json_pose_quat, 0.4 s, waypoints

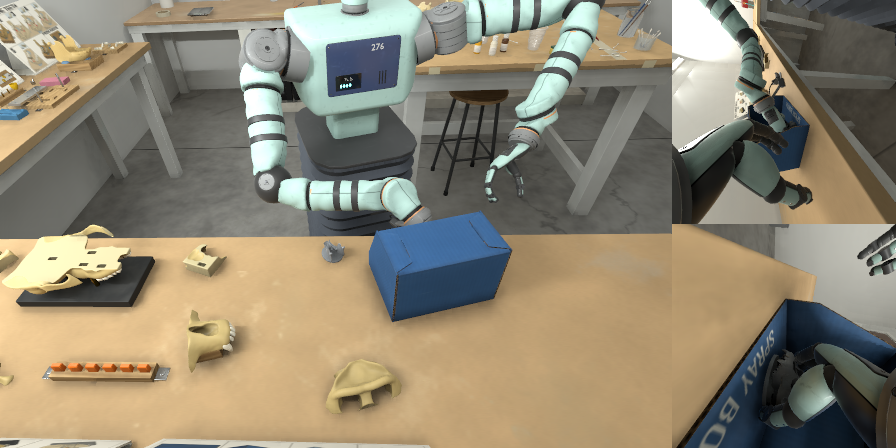R 533 43 15, 74 -18 -64, 28 96 5, 42, tips 13 10 104, 17 64 105, 3 64 105. L 426 234 102, 64 -4 -77, 1 100 -5, 57, tips 13 -4 105, 18 -74 106, 3 -74 105. Base. Camera 993 -299 655, -72 16 -67, 26 96 -4
{"right": {"position": [0.533, 0.043, 0.015], "rotation": [0.420, 0.139, 0.896, -0.036], "gripper": 0.042, "thumb": [0.013, 0.010, 0.104], "index": [0.017, 0.064, 0.105], "middle": [0.003, 0.064, 0.105]}, "left": {"position": [0.426, 0.234, 0.102], "rotation": [0.341, -0.006, 0.940, -0.025], "gripper": 0.057, "thumb": [0.013, -0.004, 0.105], "index": [0.018, -0.074, 0.106], "middle": [0.003, -0.074, 0.105]}, "base": [0.000, 0.000, 0.000]}

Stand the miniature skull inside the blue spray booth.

{"right": {"position": [0.534, 0.042, 0.015], "rotation": [0.419, 0.139, 0.897, -0.040], "gripper": 0.047, "thumb": [0.013, 0.007, 0.104], "index": [0.017, 0.067, 0.105], "middle": [0.003, 0.067, 0.105]}, "left": {"position": [0.426, 0.235, 0.103], "rotation": [0.340, -0.006, 0.940, -0.025], "thumb": [0.012, -0.004, 0.105], "index": [0.019, -0.075, 0.105]}}
